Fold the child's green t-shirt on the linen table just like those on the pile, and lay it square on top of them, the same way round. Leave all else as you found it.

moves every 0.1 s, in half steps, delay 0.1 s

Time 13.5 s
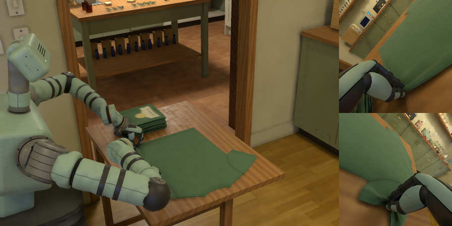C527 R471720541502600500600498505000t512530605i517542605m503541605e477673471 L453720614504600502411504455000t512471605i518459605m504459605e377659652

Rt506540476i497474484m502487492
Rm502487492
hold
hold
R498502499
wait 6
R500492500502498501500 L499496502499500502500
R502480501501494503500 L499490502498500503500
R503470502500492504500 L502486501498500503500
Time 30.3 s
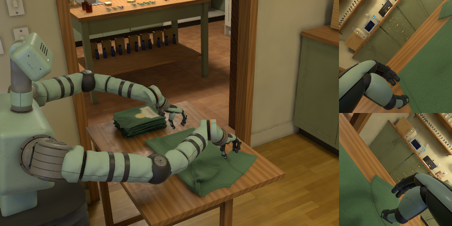C527 R547710578514598511577482561039t513514604i518565605m503565605e480671500 L498711638508600504411509455033t513483604i517439605m503438605e403655643

B543500501
L497494498 B537500500
B527500500
B512500500
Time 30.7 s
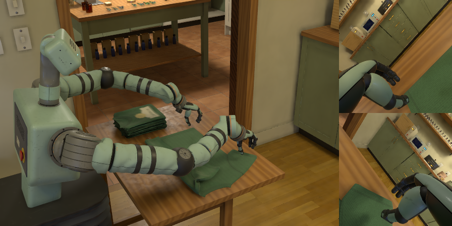C527 R565713588513599511577483562039t513514604i518565605m503565605e496671508 L516713648507600504411508455033t513483604i517439605m503438605e419655651

hold
hold
hold
hold
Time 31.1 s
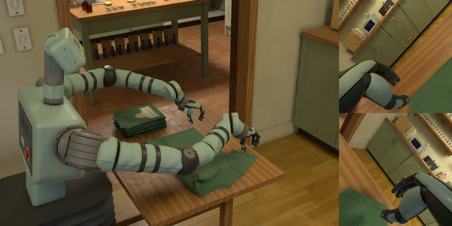C527 R566710588514598511577482562039t513514604i518565605m503565605e499671509 L517711648508600504411509455033t513483604i517439605m503438605e421655653

hold
hold
hold
hold
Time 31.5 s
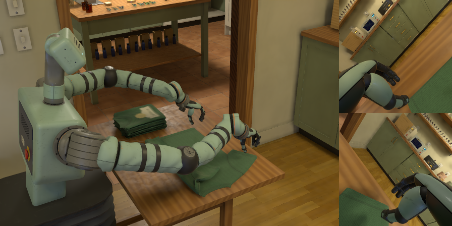C527 R567712589513599511577483562039t513514604i518565605m503565605e498671510 L518712649507600504411508455033t513483604i517439605m503438605e421655653

hold
R496498500499496502500t500502500i500498500m500498500 L495500497t500499500i500501500m500501500
R494498499496494502500t500504500m500499500 L490502494t500497500m500500501
R490498497496492502500t501512498i500493499m500497499 L486502492499500502500t500490499i500506500m500502500
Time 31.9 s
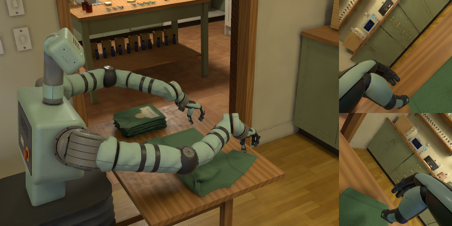C527 R567712589513599511576483563038t513514604i518565605m503565605e498671510 L517712649508600504411509455032t513483604i517439605m503438605e421655653

R488498497495490504500t500502500i500499500m500499500 L484502492t500498500i500501500m500501500
R489500498494488506500t500509499i500494500m500496500 L484504492499500502500t500502500i500499500m500501500
R489502498494488506500t499495501i500502501m500500501 L485506491498500503500
R489506498494488506500 L488508493
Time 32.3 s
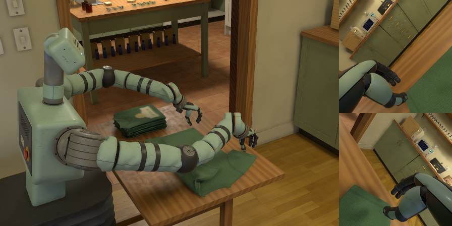C527 R565712589509599508572488569028t513521604i518560605m503562605e498670511 L514714647507600503411507455026t513479604i517441605m503439605e419655654

R489508498494488506500 L488508493499500502500
R489508498494486506500 L490508494499500502500
R489510498495488504500 L491510495
R490510497495490504500 L493510496499500502500
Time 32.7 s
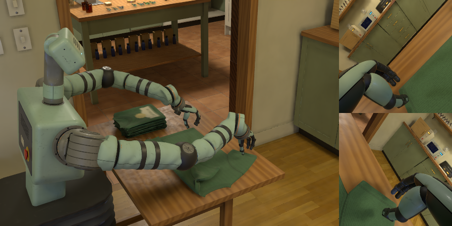C527 R563715589503600504564495577033t512517604i518562605m503562605e498669514 L512716646505600502411505454030t513482604i517440605m503439605e418657655

R490512497497490505500 L493510496
R492514498499492502500 L495508497
R492514498 L497506498
R493506496 L497502498
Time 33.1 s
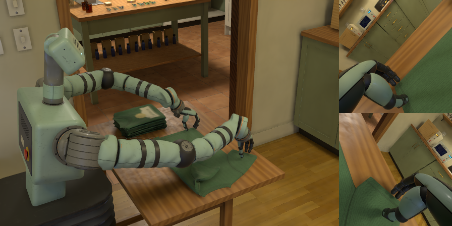C527 R562718589501600502559498581033t512516604i518562605m503562605e497669516 L511719645504600502411504454030t513482604i517440605m503439605e418658655

R495500497500500500500
hold
hold
hold
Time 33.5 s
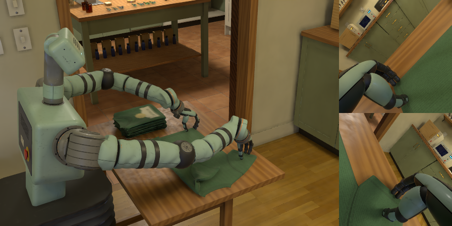C527 R562720588501600502559498581033t512516604i518562605m503562605e497670516 L511720645504600502411504454030t513482604i517440605m503439605e418658655

hold
R495494497
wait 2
R495496497
R495498497 L498498499
R495500497 L498500499
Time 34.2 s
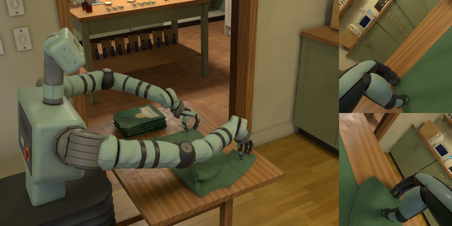C527 R562720588501600502559498581033t512516604i518562605m503562605e497670516 L511720645504600502411504454030t513482604i517440605m503439605e418658655

R495502497
R495504497 L498498499
L498500499
Rt501499500 L498502499
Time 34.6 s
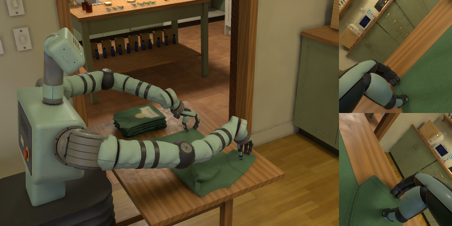C527 R562720588501600502559498581033t512517604i518562605m503562605e497670516 L511720645504600502411504454030t513482604i517440605m503439605e418659654

Ri500501500
L501502498
R497502498 Lt500500501
Rt502498501 L498502499
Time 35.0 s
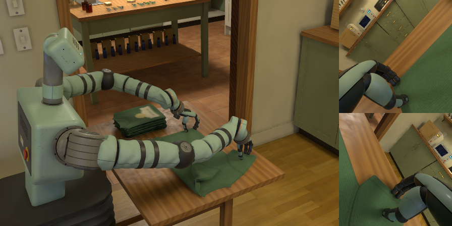C527 R561720588501600502559498581033t512517604i518563605m503563605e496670517 L511720645504600502411504454030t512482604i517440605m503439605e419659654

hold
hold
Rt501502500i500497500m500497500 Lt501497500i500502500m500503500
R496502495t501505500i500495500m500495500 L497502498t501495500i500504500m500505500
R494504494i500495500m500495500 L495502497t501494500
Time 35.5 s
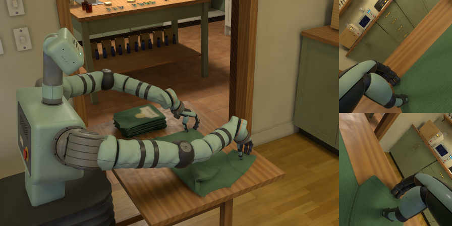C527 R562720588501600502559498581032t512517605i518562605m503562605e496670517 L511720645504600501411504454029t512482605i517440605m503440605e419659654

R492504493t500505500i500495500m500495500 L494502499i500504500m500505500
R494504491t500505500i500495500m500495500 L494502499t500495500i500504500m500505500
R495502492t501505500i500495500m500495500 Lt500495500i500504500m500505500
R495504492t501504500i500494500m500495500 L495504497t500495500i500504500m500505500
